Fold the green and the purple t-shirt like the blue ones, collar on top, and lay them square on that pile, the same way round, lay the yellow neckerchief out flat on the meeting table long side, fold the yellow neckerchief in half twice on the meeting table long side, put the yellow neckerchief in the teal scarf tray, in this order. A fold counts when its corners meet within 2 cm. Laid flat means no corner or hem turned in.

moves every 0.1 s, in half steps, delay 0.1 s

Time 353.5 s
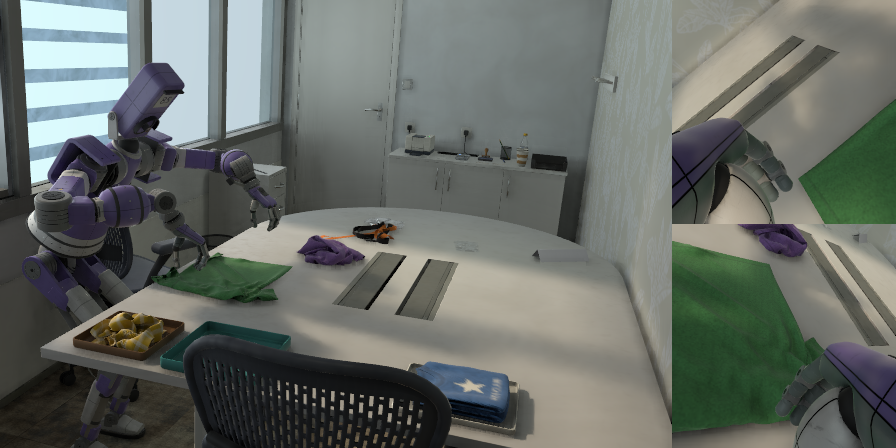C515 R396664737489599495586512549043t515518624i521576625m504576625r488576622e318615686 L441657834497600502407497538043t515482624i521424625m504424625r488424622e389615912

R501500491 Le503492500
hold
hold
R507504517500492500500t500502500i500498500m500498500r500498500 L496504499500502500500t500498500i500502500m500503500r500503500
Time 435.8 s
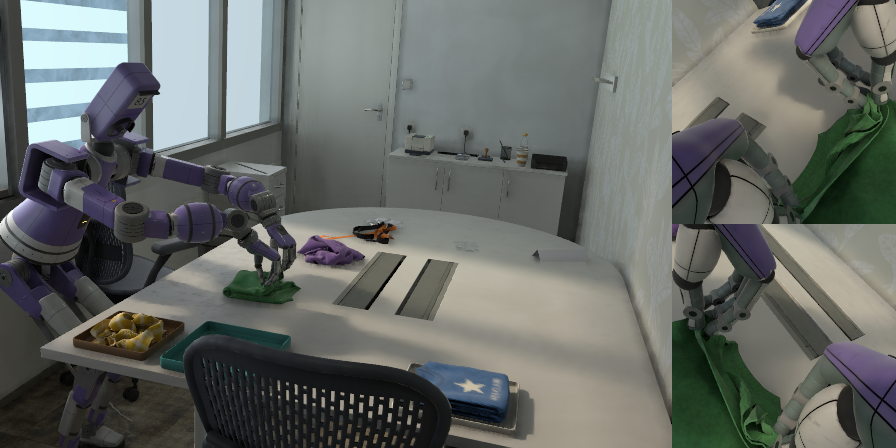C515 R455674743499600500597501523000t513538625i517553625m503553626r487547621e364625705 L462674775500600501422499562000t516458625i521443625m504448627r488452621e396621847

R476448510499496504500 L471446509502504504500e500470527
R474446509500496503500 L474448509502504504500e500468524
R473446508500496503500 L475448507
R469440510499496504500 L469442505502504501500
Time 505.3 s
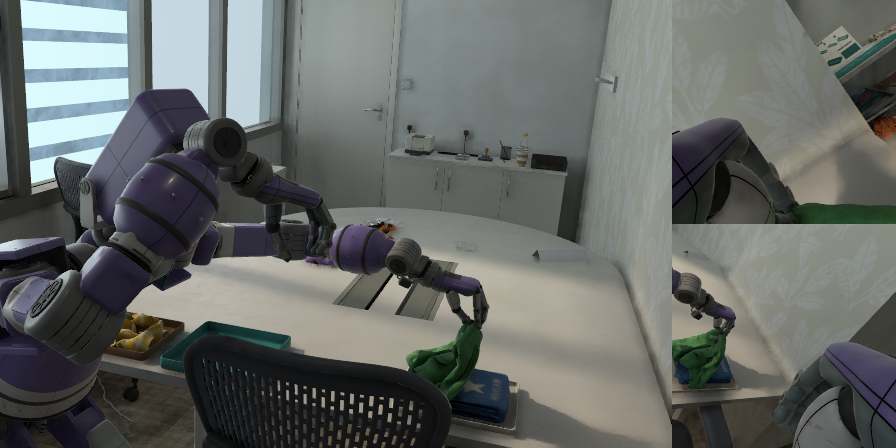C515 R494574502518598510586479547027t515526624i521568625m504567625r487569622e428585447 L589645608543590490413544521000t516464625i520450626m508451626r487453622e479614648

L465450515501502506500
L464450513501504506500
L463450511501504506500
L461450507501502506500
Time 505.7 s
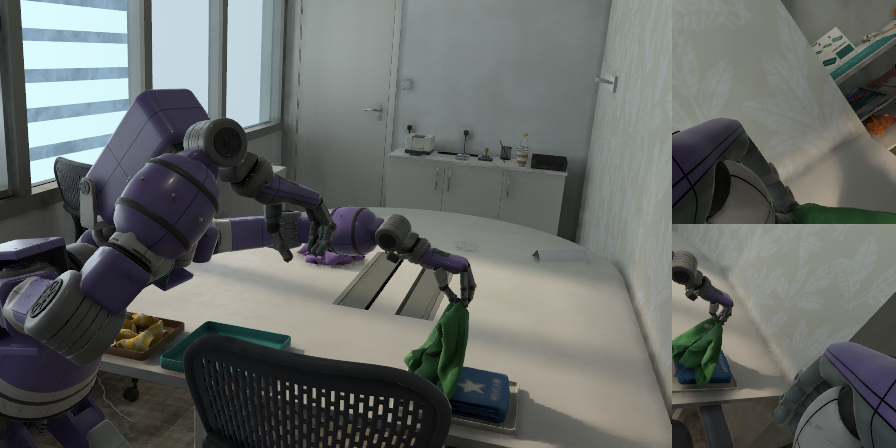C515 R494574502518598510586479547027t515526624i521568625m504567625r487569622e428585447 L581634611539592490411540523000t516465625i520450626m508451626r487453622e474609655

L460456501501502506500
L458458500
L455456498500500503500
L453456496
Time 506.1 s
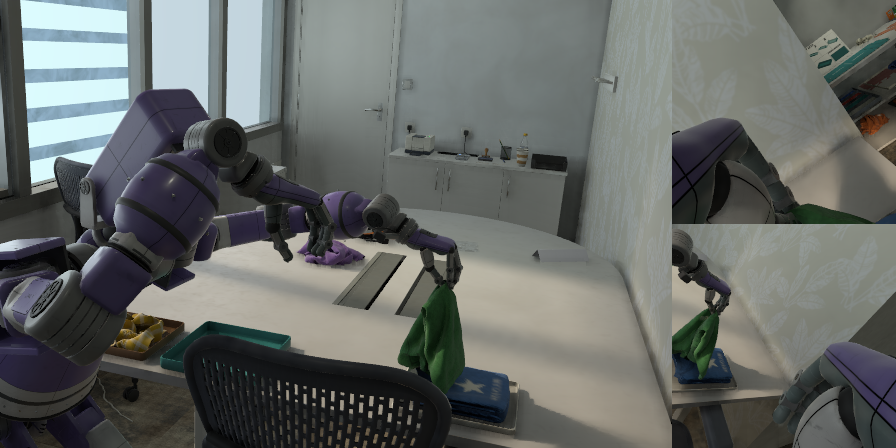C515 R494574502518598510586479547027t515526624i521568625m504567625r487569622e427585447 L571622612536593491411537525000t516465625i520450626m508451626r487453622e469606659

L455458495500500503500
L453460494
L450462494500502503500
L450462491
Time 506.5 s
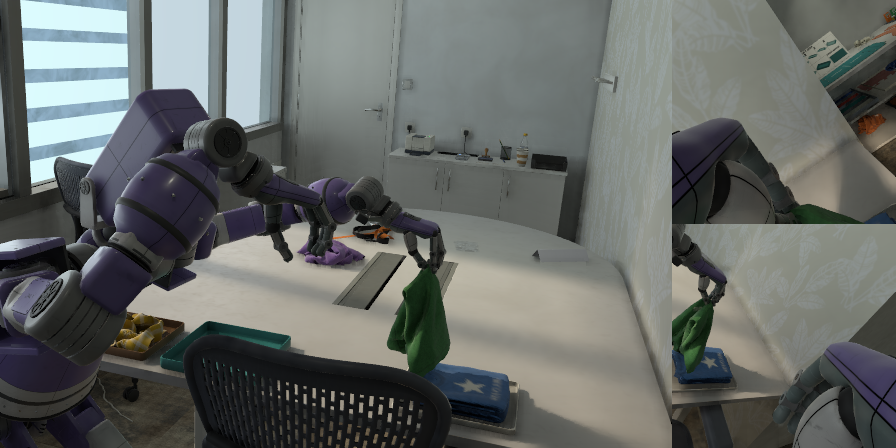C515 R494574502518598510586479547027t515526624i521568625m504567625r487569622e428585447 L562615611535593491410536525000t516465625i520450626m508451626r487453622e465603662

L451464490500500503500
L458472490
L469480492500500503500
L483490496
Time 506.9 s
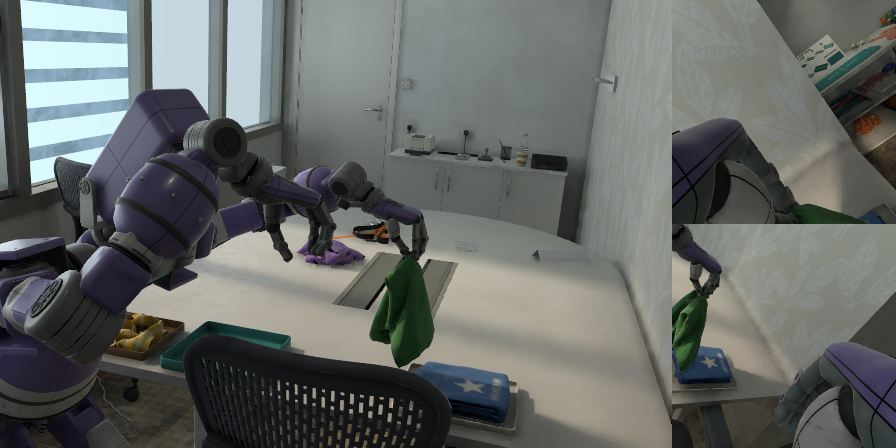C515 R494574502518598510586479547027t515526624i521568625m504567625r487569622e428585447 L550607609534594491410535525000t516465625i520450626m508451626r487453622e461601665

hold
hold
hold
hold
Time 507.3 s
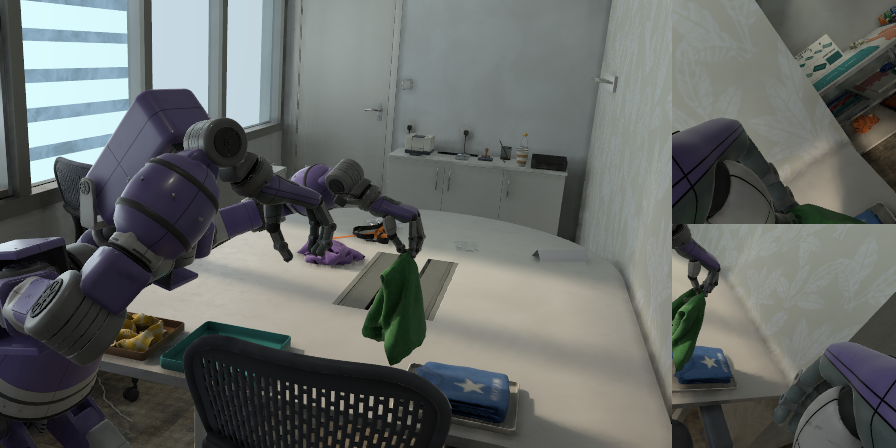C515 R494574502518598510586479547027t515526624i521568625m504567625r487569622e428585447 L549606609533594491409534525000t516465625i520450626m508451626r487453622e460601665

hold
hold
hold
hold
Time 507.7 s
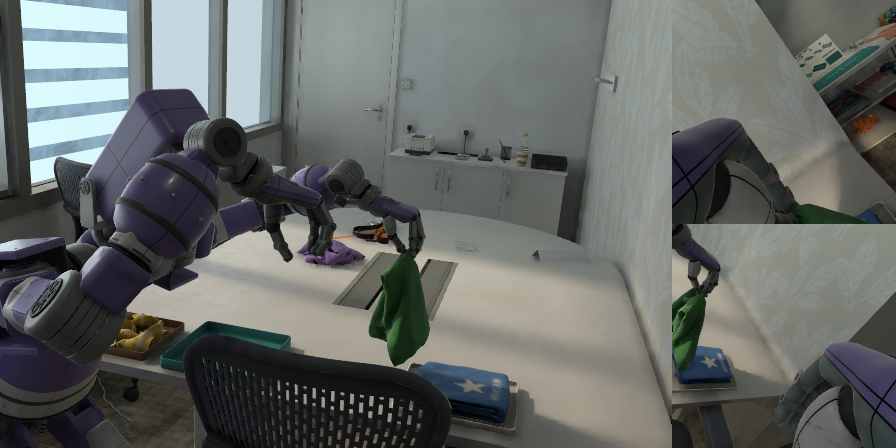C515 R494574502518598510586479547027t515526624i521568625m504567625r487569622e428585447 L549606609533594491409534525000t516465625i520450626m508451626r487453622e460601665

hold
hold
hold
hold
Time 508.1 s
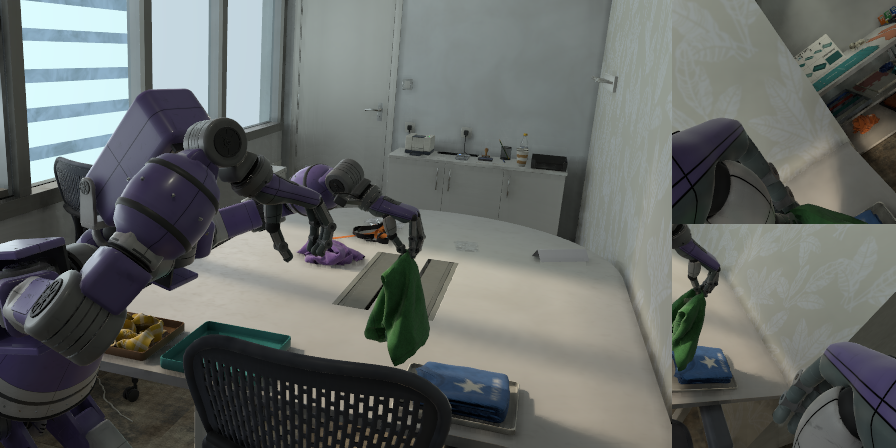C515 R494574502518598510586479547027t515526624i521568625m504567625r487569622e428585447 L549606609533594491409534525000t516465625i520450626m508451626r487453622e460601665

hold
hold
hold
hold
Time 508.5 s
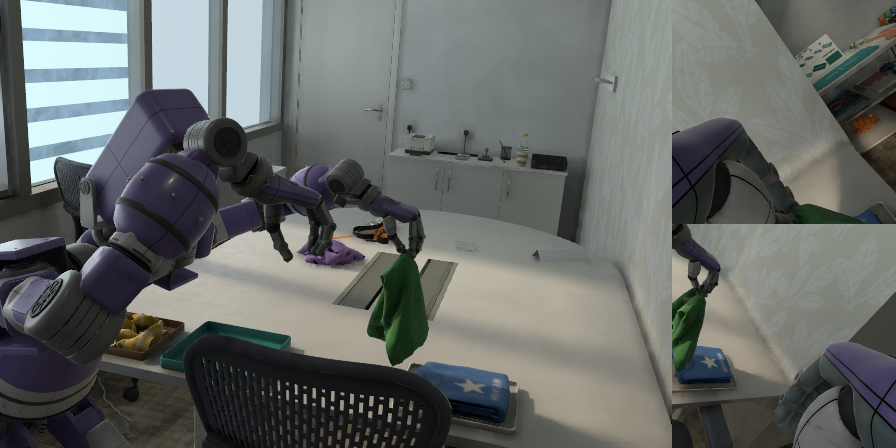C515 R494574502518598510586479547027t515526624i521568625m504567625r487569622e428585447 L549606609533594491409534525000t516465625i520450626m508451626r487453622e460601665

hold
hold
hold
hold
